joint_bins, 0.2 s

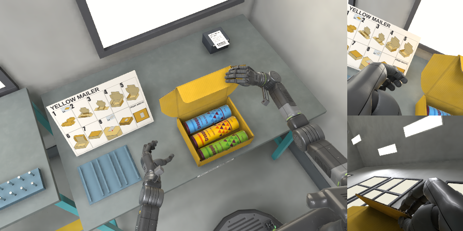R joints 64 8 -4 31 126 -82 -121, 669 -93 1085, 50 86 -9, -32 28 90, 0, tips 12 38 123, 20 52 122, 3 51 125, -12 49 122, -28 51 109. L joints 60 81 -62 116 60 -24 97, 519 285 1042, 38 -78 -50, -90 -44 0, 71, tips 15 -4 124, 21 -89 125, 4 -90 125, -13 -89 122, -27 -92 108. Torso joints 286. Base. Camera 107 385 2112, 44 -17 -88, -43 -90 -4

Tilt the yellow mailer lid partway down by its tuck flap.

128 128 128 128 128 128 128 0 132 112 135 128 132 130 127 142 137 127 132 131 128 128 128 128 128 128 128 128 128 128 188 128 128 128 128 128 128 128 128 128 128 128 128 128 128 128 128 128 128 128
